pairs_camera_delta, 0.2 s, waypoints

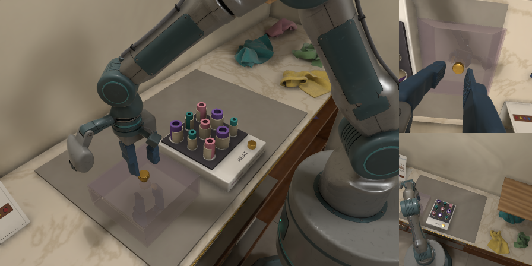R -157 87 785, -1 75 66, -75 43 -50, 42. Camera 727, 1 -76 -65

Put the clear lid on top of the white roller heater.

position x=-1 y=+6 z=+5 rotation rx=-0.2 ry=-0.3 rz=+0.4
